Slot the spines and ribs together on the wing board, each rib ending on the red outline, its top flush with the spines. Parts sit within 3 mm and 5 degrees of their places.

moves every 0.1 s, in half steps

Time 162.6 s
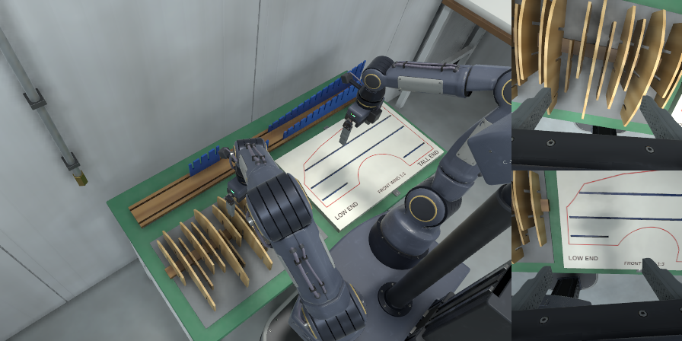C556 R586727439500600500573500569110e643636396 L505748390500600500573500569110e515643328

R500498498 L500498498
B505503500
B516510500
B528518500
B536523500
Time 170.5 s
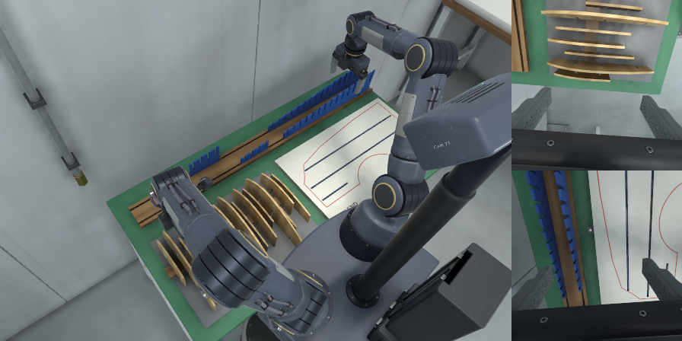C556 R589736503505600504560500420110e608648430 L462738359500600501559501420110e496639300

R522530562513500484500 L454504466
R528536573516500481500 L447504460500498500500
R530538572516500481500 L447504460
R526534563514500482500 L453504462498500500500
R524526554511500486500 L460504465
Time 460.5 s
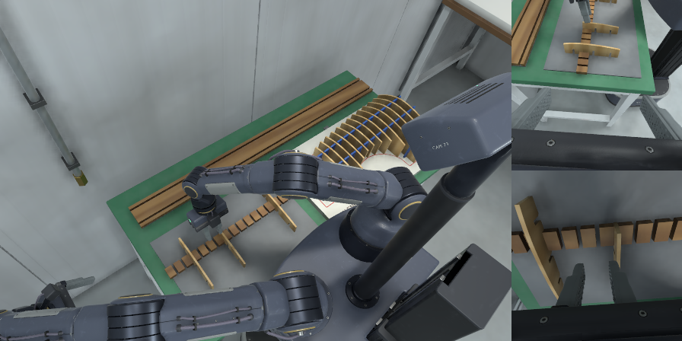C556 R479782377516597480580500560029e529677366 L418747319561564546560500420110e456681290

R419504438e475564485
R430510445e475566493
R451528461
R473544480
R491552494
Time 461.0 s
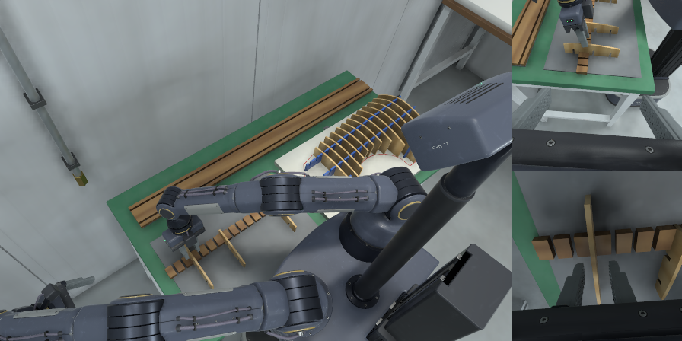C556 R464789366516597480580500560029e523694364 L418747319561564546560500420110e456680290

R500546500
R504538501
R504526501
R502512500
hold
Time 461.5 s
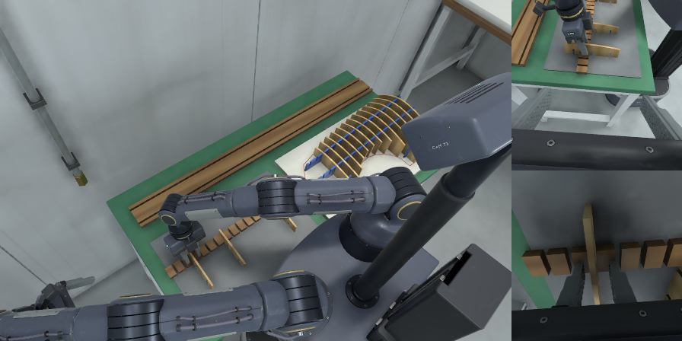C556 R464797366515597479580500560029e522700365 L418747319561564546560500420110e456680290

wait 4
R504498501
hold
hold
hold
R500496498500502500496
R499494496500502500484
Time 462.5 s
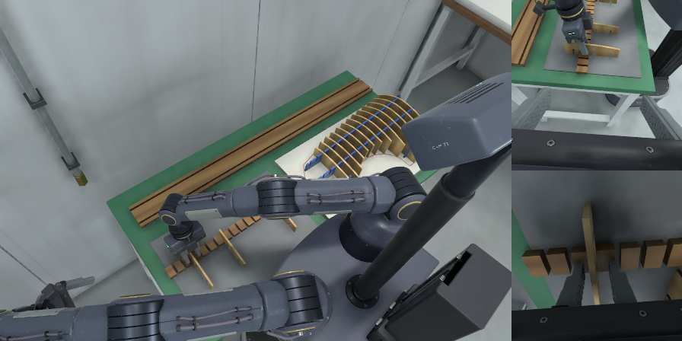C556 R464797366515597479580500560029e522700365 L418747319561564546560500420110e456680290

hold
hold
R502498500
R502498500500500500487
hold
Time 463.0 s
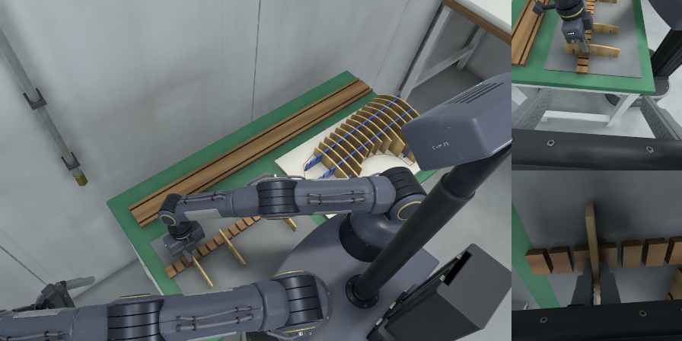C556 R464797365515597479580500560006e522700365 L418747319561564546560500420110e456680290

hold
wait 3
R502488498
R502474498
R502458498
R504446501
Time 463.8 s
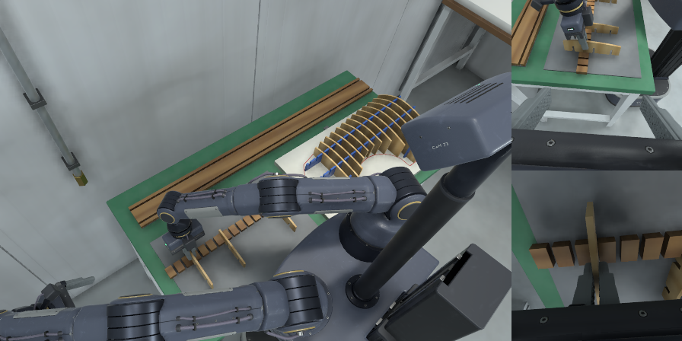C556 R464792365515597479580500559005e523696365 L418747319561564546560500420110e456680290

R511440506
R520438514
R541446531e521442498
R560460547e526438501
R572466556e529436508
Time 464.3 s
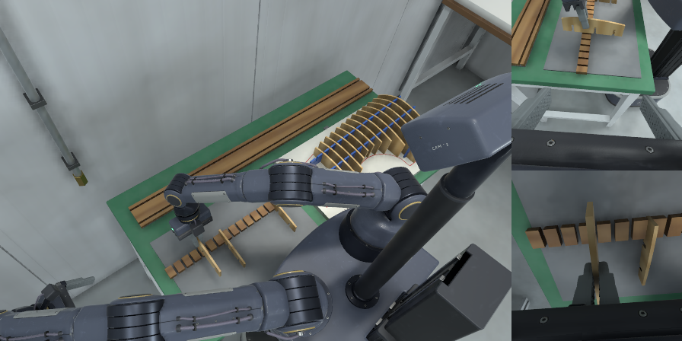C556 R472778372515597479580501559005e528681364 L418747319561564546560500420110e456681290

R579468561e530436514
R582474560500498500500e529442518
R580480557e529450520
R585484562e528454524
R585488564e525460530
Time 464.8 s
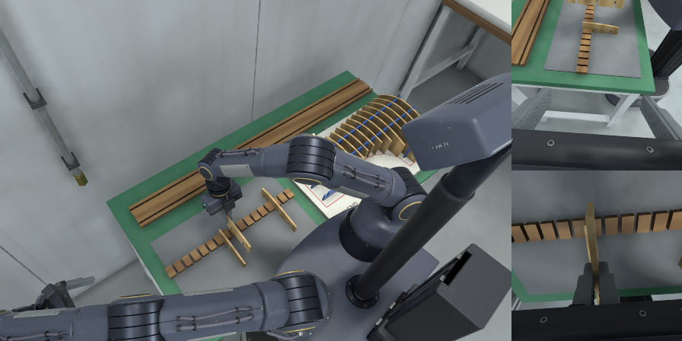C556 R493772388515597479580501560005e537665369 L418747319561564546560500420110e456681290

R587492565e524466533
R587494565e523470535
R585496562e523472537
R587496565e522476541
R585500562e520480541
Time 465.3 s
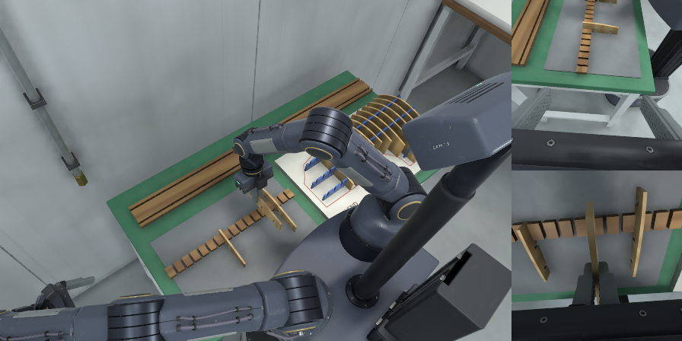C556 R516770406515597479580501560005e544655380 L418747319561564546560500420110e456681290

R582502560e518486542
R582500558e520486543
R582496558e522486543
R580498559e521490545
R579500563
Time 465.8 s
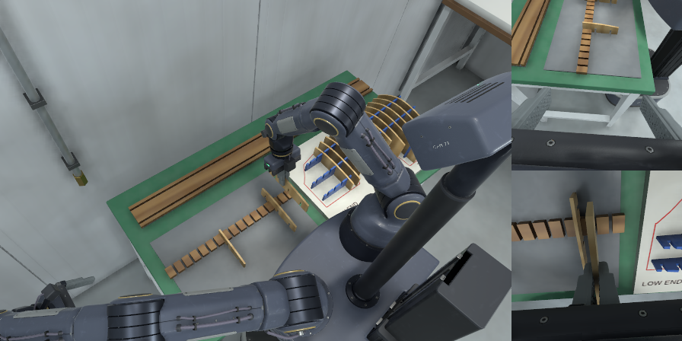C556 R538771422515597479580501560005e550651392 L418747319561564546560500420110e456681290

R579500563
R581500562
R581502562
R579502561e520504549
R574500556e518506542
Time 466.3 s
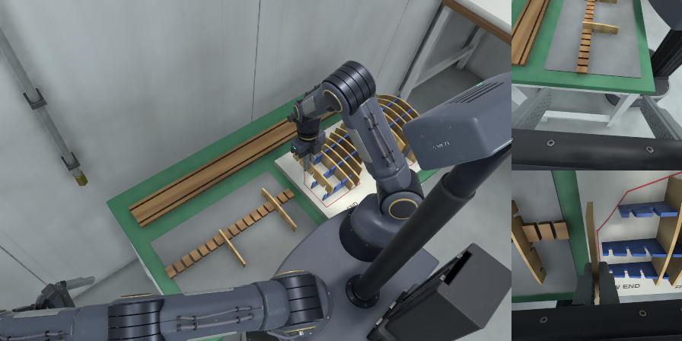C556 R560771439515597479580501560005e558650407 L418747319561564546560500420110e456681290

R568498549
R561500541
R548506532
R530516521
R520522510
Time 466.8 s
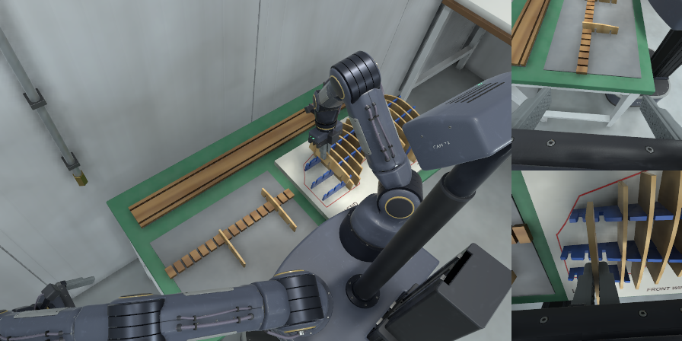C556 R573773449515597479580501560005e563652417 L418747319561564546560500420110e456681290

R509522504
R504518503
R502510502
hold
hold
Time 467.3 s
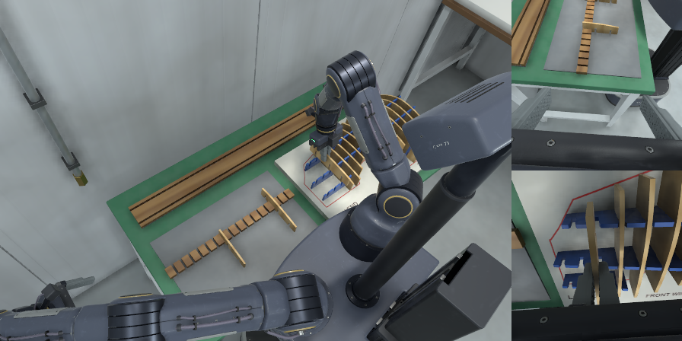C556 R574777449515597479580501560005e562654420 L418747319561564546560500420110e456681290

hold
R506502499
R509504498
R508506500
R504508501
R502508500
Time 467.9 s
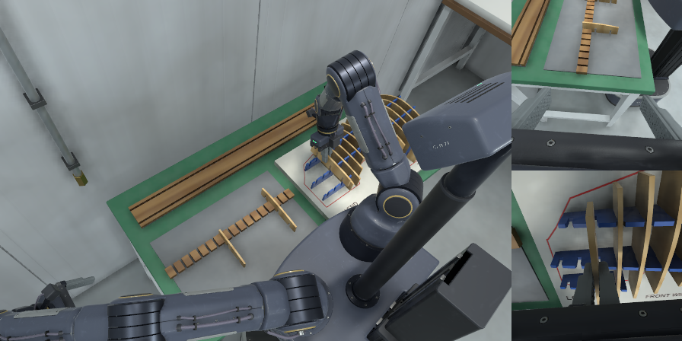C556 R575778449515597479580501560005e562655421 L418747319561564546560500420110e456681290

R504508501
R504508499
R502508498
R502510498
R502510498
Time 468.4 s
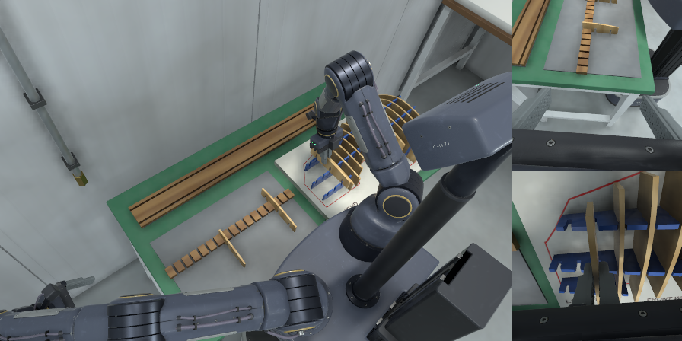C556 R576781449515597479580501560005e561656422 L418747319561564546560500420110e456681290

R502510500
R502510502
R502510500
R504508501
R504506501
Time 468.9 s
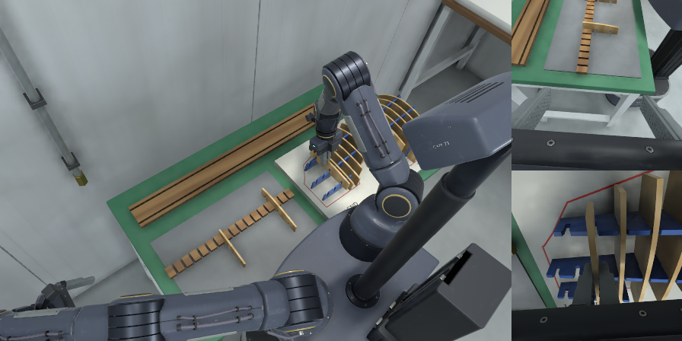C556 R576784449515597479580501560005e561658424 L418747319561564546560500420110e456681290

R502506500
hold
hold
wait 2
R504502501
R504504501
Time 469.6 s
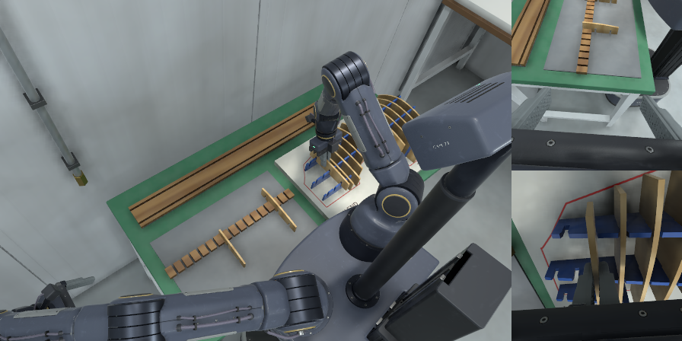C556 R576785449515597479580501560005e560659425 L418747319561564546560500420110e456681290

R504506501
R504508501
R502510498
R502510498
R502508498
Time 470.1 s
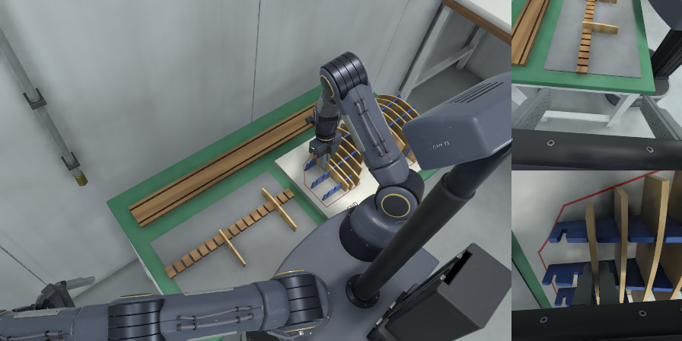C556 R576787449515597479580501560005e560661427 L418747319561564546560500420110e456681290

R502508500
R502510500
R502510500
R502510498
R502510498
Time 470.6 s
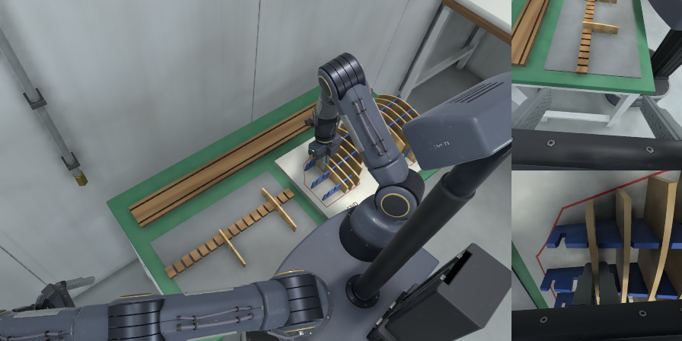C556 R576790449515597479580500560005e559663428 L418747319561564546560500420110e456681290

R502510500
R502508500
R502506500
R502504500
R502504500
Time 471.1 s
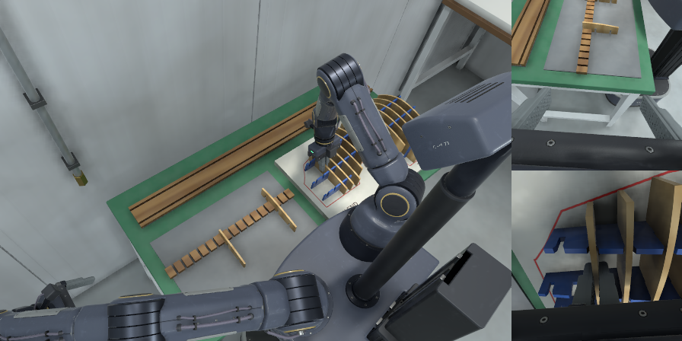C556 R576792449515597479580501560005e559664429 L418747319561564546560500420110e456681290

R502504500e492506500
R502504500
R502504500
R502506500
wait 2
R502500500
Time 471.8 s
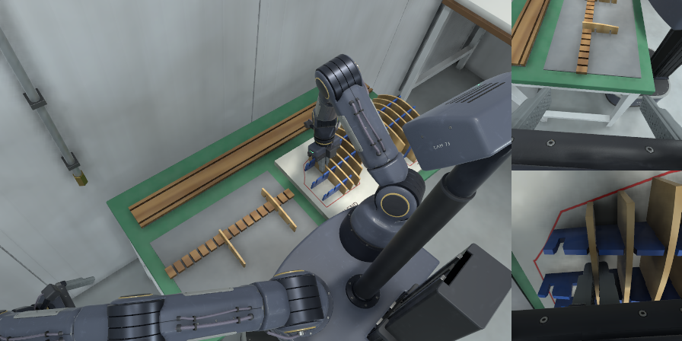C556 R576792449515597479580501560005e558665430 L418747319561564546560500420110e456681290

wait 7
R502500500500500500515
R502500500500500500511
hold
hold
hold
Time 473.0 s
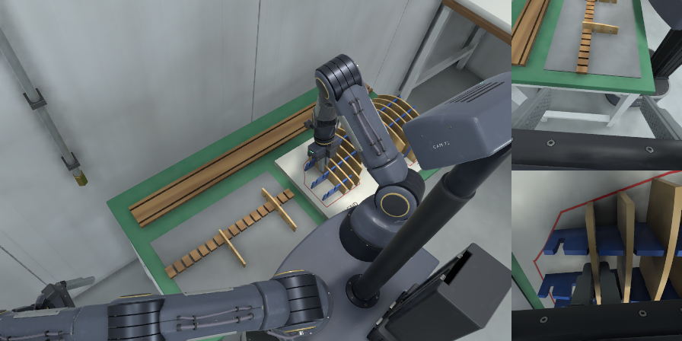C556 R576792450515597479580500560015e558665429 L418747319561564546560500420110e456681290

hold
R502496498
R502488498
R502476498
R503458496
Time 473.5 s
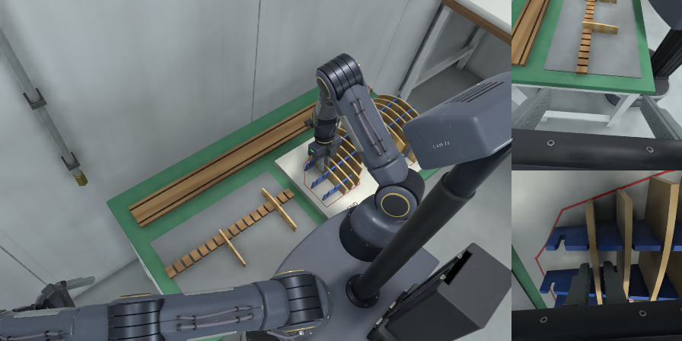C556 R576790449515597479580500560016e559663428 L418747319561564546560500420110e456681290

R498448491500500500505
R478456479
R456468464
R435484448
R425496440500500500504e463496443
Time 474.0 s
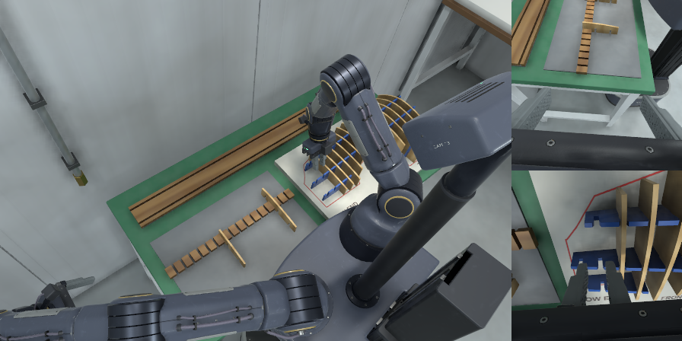C556 R567780442515597479580500560021e557655416 L418747319561564546560500420110e456681290

R419502438e458504444
R415504436e459506442
R415504436e463508443
R416506434498500502505e465512444
R417506436
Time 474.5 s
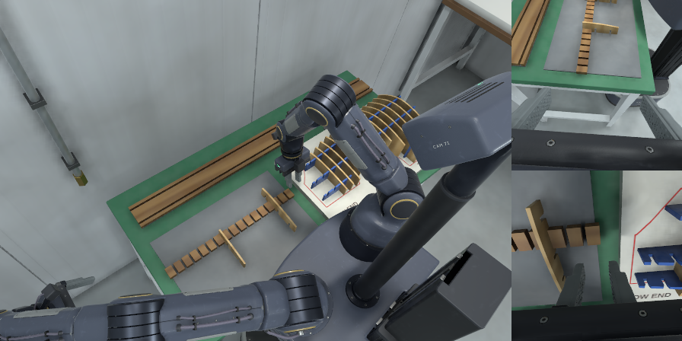C556 R544781425516597479580500560029e547656400 L418747319561564546560500420110e456681290

R424510443
R445526458
R470542475
R490548490
R498546498500500502504
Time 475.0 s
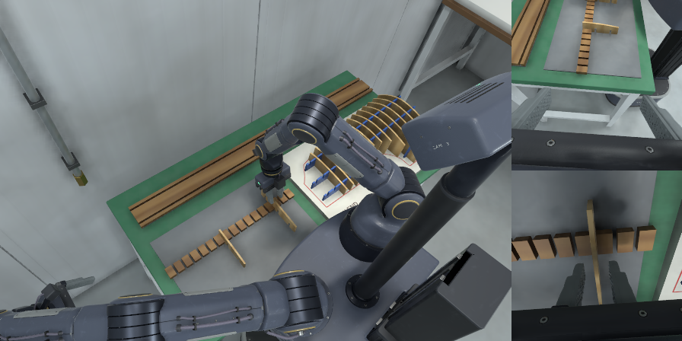C556 R531790415516596479580500560029e539664395 L418747319561564546560500420110e456681290

R500534500
R502524500
R504512499500500500497
hold
hold
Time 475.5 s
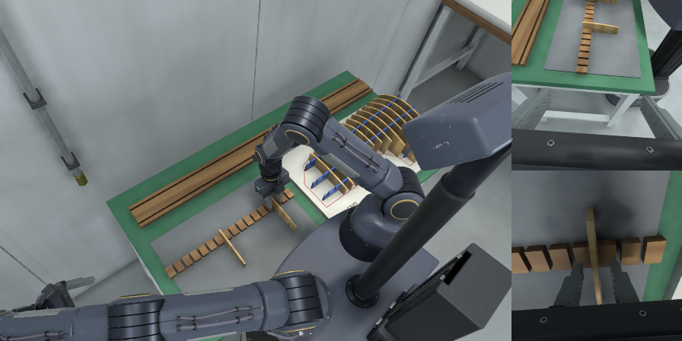C556 R530796415515596479580501560033e536668397 L418747319561564546560500420110e456681290

hold
hold
hold
R500506502502502500496
R497510504502502500483
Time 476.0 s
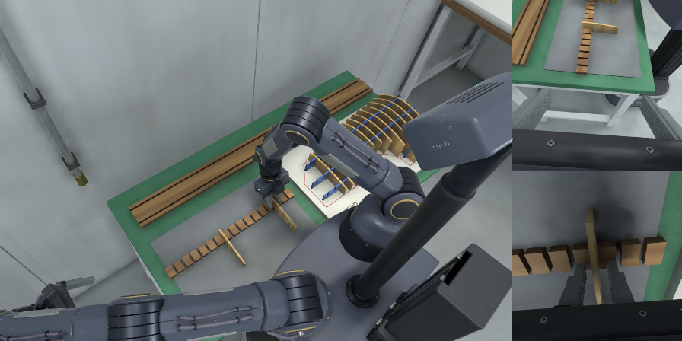C556 R530796415515597479580500560019e536668397 L418747319561564546560500420110e456681290

hold
R500502502
hold
hold
R502498498500500500487
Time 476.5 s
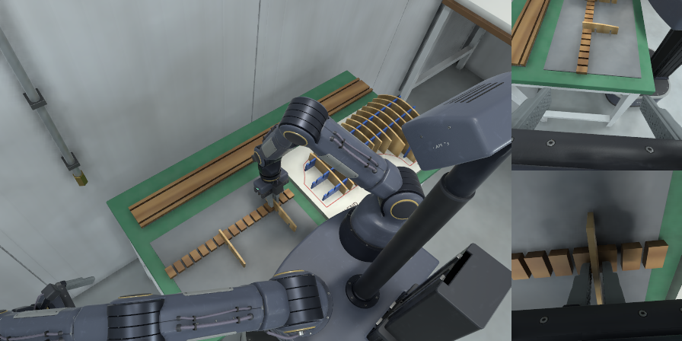C556 R530797415515597479580500559007e535669398 L418747319561564546560500420110e456681290

hold
hold
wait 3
R502488500
R502476500e507486487
R502462500e512476480
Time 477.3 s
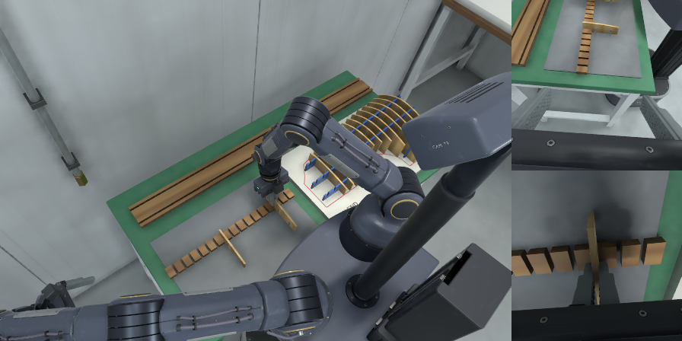C556 R530795415515597479580500559005e536667396 L418747319561564546560500420110e456681290

R504452501e518468481
R512446509e525464487
R525442519e532462494
R542444533500498500500e537462508
R559452543e541464519
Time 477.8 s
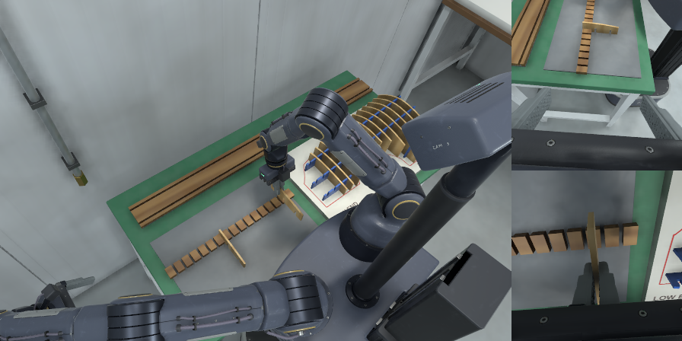C556 R535780420515597480580500560005e544657394 L418747319561564546560500420110e456681290

R571460549e541470529
R575470550e538476532
R577480555e533486537
R578488559e530494545
R573496554e525498546
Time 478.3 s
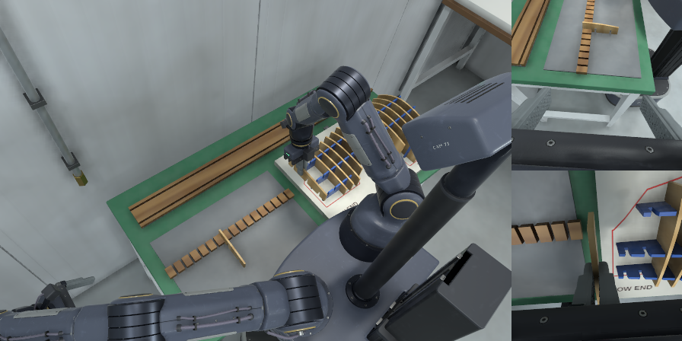C556 R554773434515597479580501560005e555651404 L418747319561564546560500420110e456681290

R571500551500500500500e524502544
R559502541e517506536
R546504532e512506531
R528514522
R516522513
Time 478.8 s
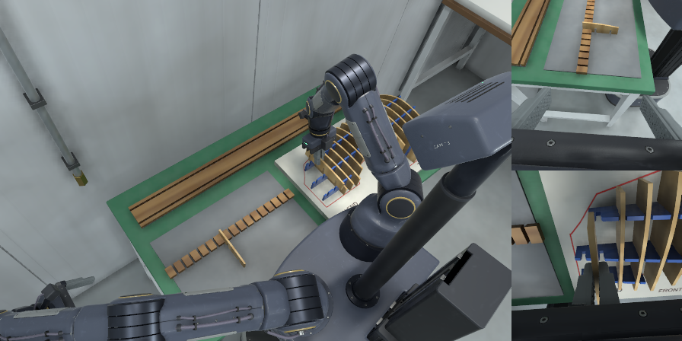C556 R568775444515597479580501560005e560652414 L418747319561564546560500420110e456681290

R507522506
R504518501
R502510500
hold
hold
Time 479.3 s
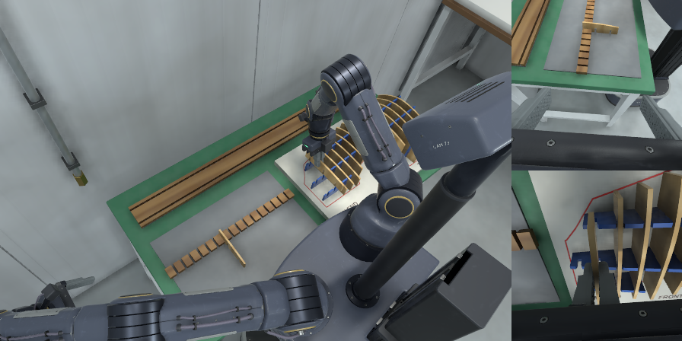C556 R569779445515597479580500560005e558655417 L418747319561564546560500420110e456681290

hold
R504502499
R504506499
R504508499
R504510499
R504510499500500502500
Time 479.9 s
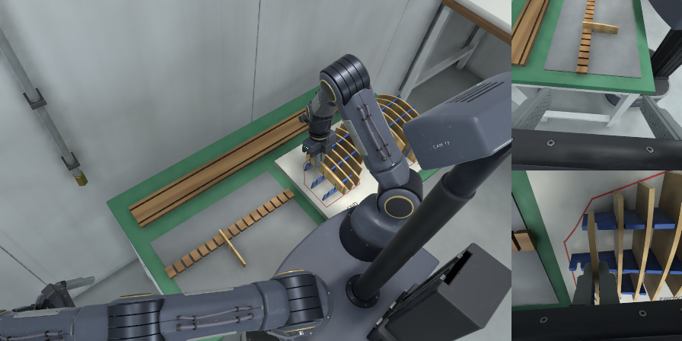C556 R569780445515597479580500560005e558656418 L418747319561564546560500420110e456681290

R502510500
R502510500
R502510498
R502510498
R500510498
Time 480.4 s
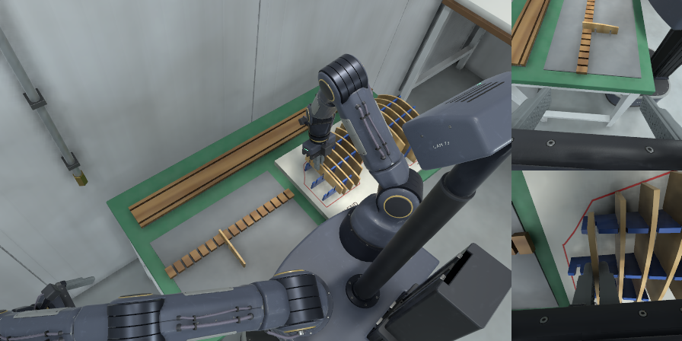C556 R569783445515597479580501560005e558657420 L418747319561564546560500420110e456681290

R500510500
R500510500
R502508500
R504506501
R504504501
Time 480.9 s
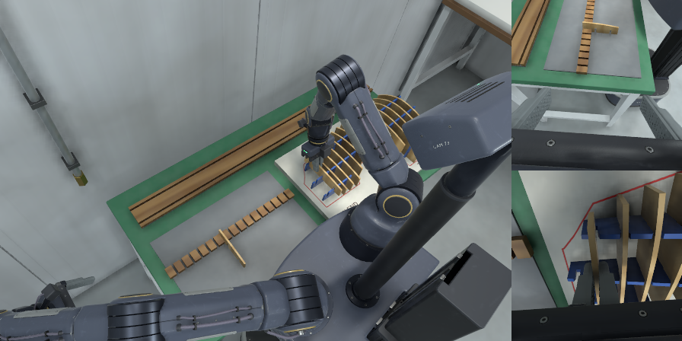C556 R569786445514597479580501560005e557659422 L418747319561564546560500420110e456681290

hold
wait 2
R502500500
R502502500500500498500
R504504501
R504506501
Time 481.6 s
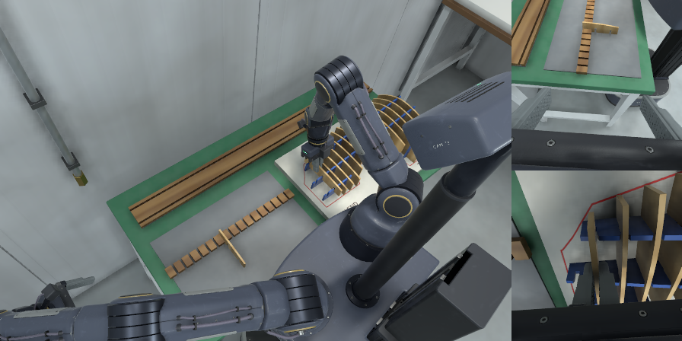C556 R569787445515597479580500560005e556660422 L418747319561564546560500420110e456681290

R502508500
R500508502
R500508500
R502508500
R502508500
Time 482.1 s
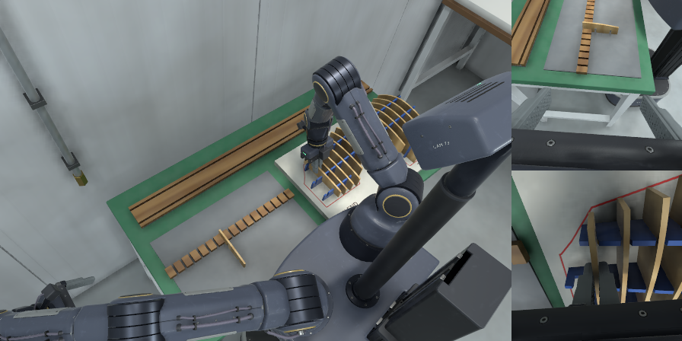C556 R569789445515597479580500560005e555662424 L418747319561564546560500420110e456681290

R502510500
R502510498
R502508500
R502506500
R502506500
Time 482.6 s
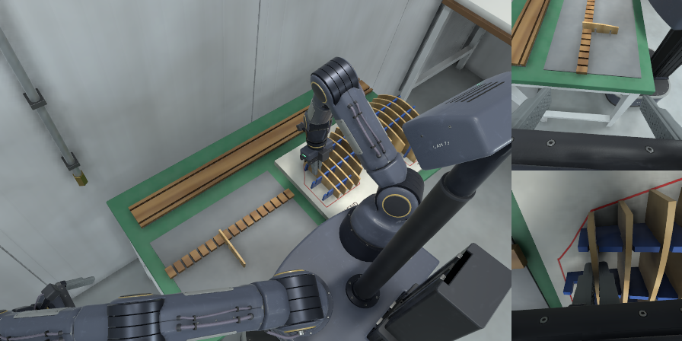C556 R569792445515597479580500560005e555664425 L418747319561564546560500420110e456681290

R502506498
R502504498
R502502498
R502504498
R502504498
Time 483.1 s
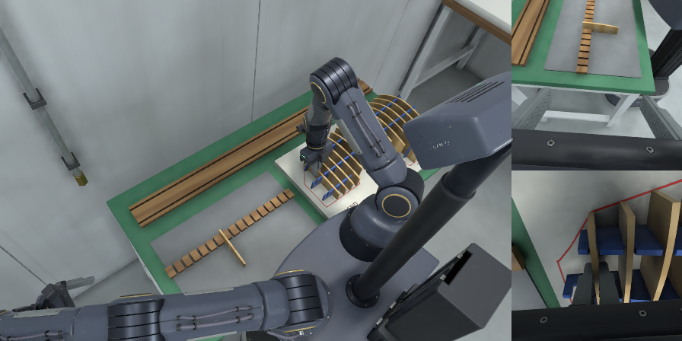C556 R569793445515597479580500560005e555665426 L418747319561564546560500420110e456681290

R502504498
hold
R502506498
hold
hold
R502500500
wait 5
R502500498500500500514
R502500498500500500511
hold
hold
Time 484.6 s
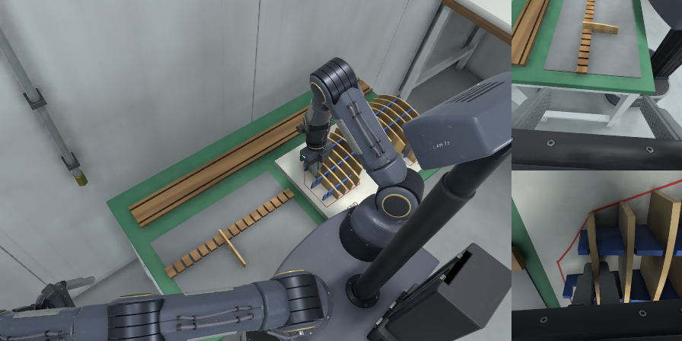C556 R569793445515597479580500560013e555665426 L418747319561564546560500420110e456681290

hold
hold
R502492500
R502478500
R500464498
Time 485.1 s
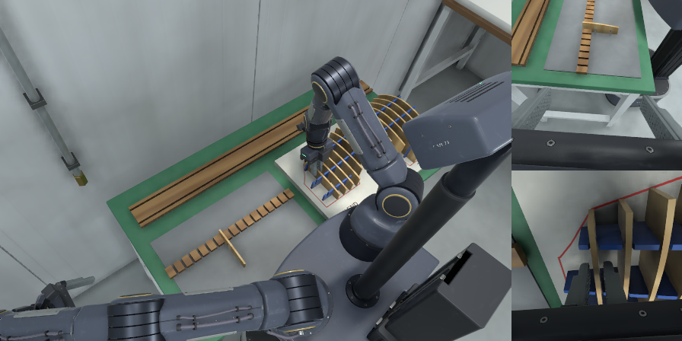C556 R569790445515597479580500560016e555663425 L418747319561564546560500420110e456681290

R500452498
R488454487500500500504
R465464472
R443480458
R429498449
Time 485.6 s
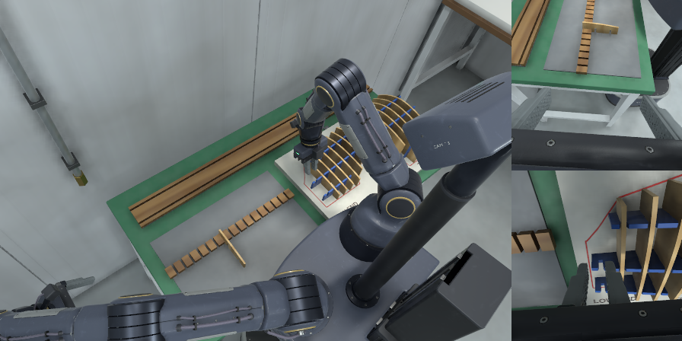C556 R559781438516597479580500560020e555655414 L418747319561564546560500420110e456681290

R422506441e460508449
R421504439e460508445
R417504436e465508444
R419504438500500502505e466512446
R423502439500500502503e470512447
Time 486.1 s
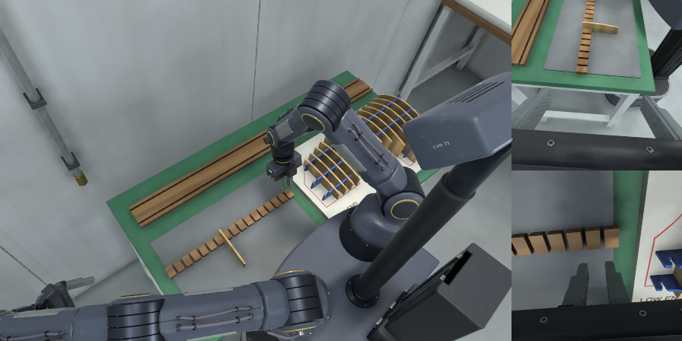C556 R537782421516597480580500560020e545658399 L418747319561564546560500420110e456681290

R424498435e476510446
R426498434498500502505e478512447
R424500435
R423504437500500500503
R418504434
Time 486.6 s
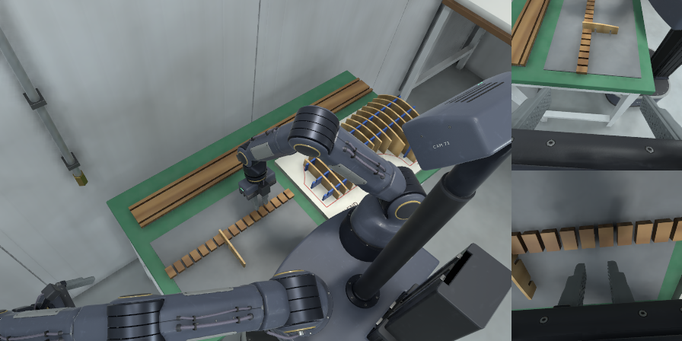C556 R515783404516597479580500560026e538662384 L418747319561564546560500420110e456680290

R418504434
R419506438
R420506441500500502503e476536460
R425502440e479536461
R436508446e480538469
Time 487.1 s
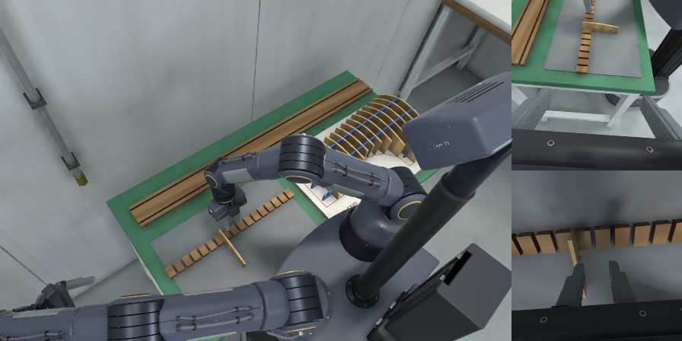C556 R493784387516597479580500560029e532670373 L418747319561564546560500420110e456680290

R458522465e481538484
R477534481e481536494
R494538491e484532501
R501538496e485528503
R500530498e489522504
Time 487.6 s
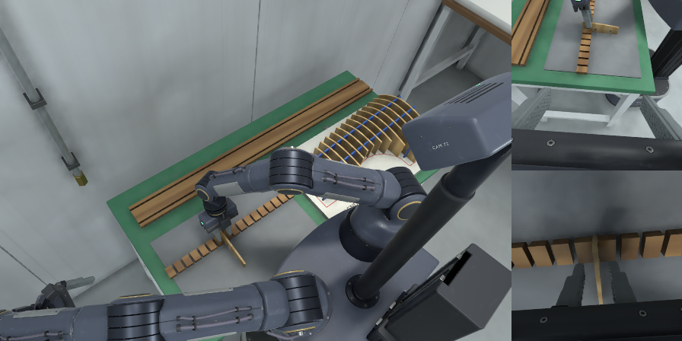C556 R488794383516597479580500560029e528679370 L418747319561564546560500420110e456680290

R502518500e493514503
Re496508501
hold
R502498500
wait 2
R502504502498500502496
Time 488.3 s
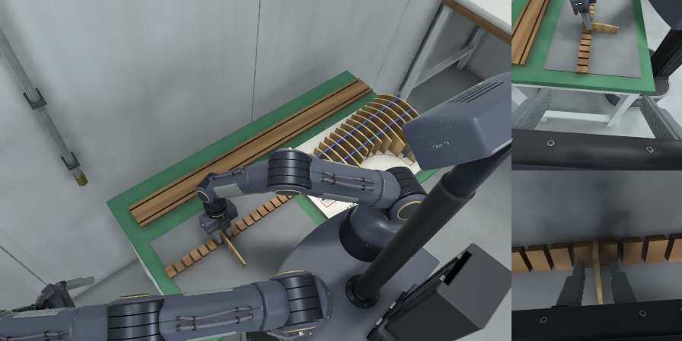C556 R488796383515597479580500560029e527681371 L418747319561564546560500420110e456680290

R502508502498500502484
R502506502500500500500
hold
hold
R502498498500500500487
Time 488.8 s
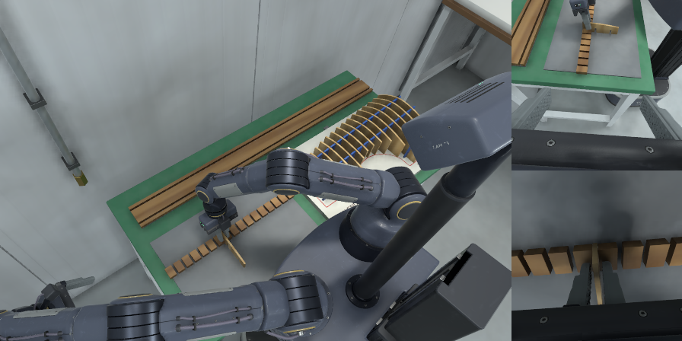C556 R488797383515597479580501560013e526682372 L418747319561564546560500420110e456680290

hold
R502498500
hold
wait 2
R502488498
R502476498
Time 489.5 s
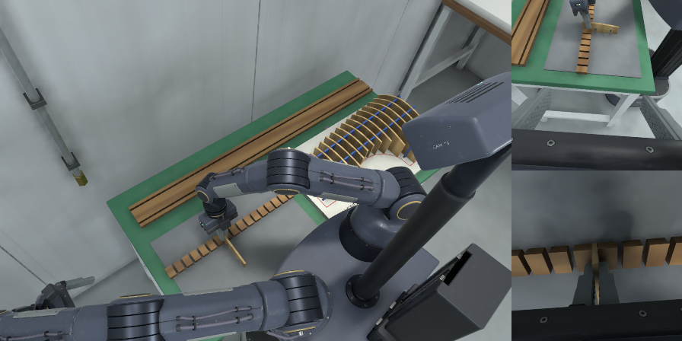C556 R488796383515597479580501560005e526681372 L418747319561564546560500420110e456680290

R506464501
R510454502
R516448510
R527446518
R548456534e525458509
